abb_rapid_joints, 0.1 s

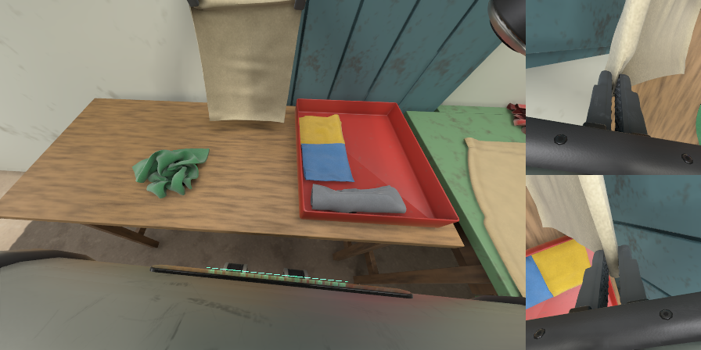R joints 102 7 -74 56 71 -89 -44, 625 -27 1155, 49 6 -87, 87 1 49, 12. L joints 100 34 -72 72 77 -88 -52, 618 203 1155, 49 -9 -87, -87 -6 -48, 6. Torso joints 410. Base. Head 5 58. Camera 109 6 1269, 53 5 -85, 9 -100 0
T_ROB_R: MoveAbsJ [102.3,6.7,-74.0,56.3,70.8,-89.0,-44.0], vmax, fine, tool0;
T_ROB_R: g_MoveTo 11.6;
T_ROB_L: MoveAbsJ [100.2,34.0,-72.4,71.9,77.3,-88.3,-51.5], vmax, fine, tool0;
T_ROB_L: g_MoveTo 5.7;
Set_torso [410.2];
Set_base [0.0,0.0,0.0];
Set_head [5.1,57.9];

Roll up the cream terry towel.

T_ROB_R: MoveAbsJ [99.8,8.2,-74.6,59.8,69.5,-87.8,-42.1], vmax, fine, tool0;
T_ROB_R: g_MoveTo 8.4;
T_ROB_L: MoveAbsJ [97.8,35.4,-72.8,74.8,76.0,-86.6,-50.4], vmax, fine, tool0;
T_ROB_L: g_MoveTo 4.7;
Set_base [-0.1,0.0,0.0];
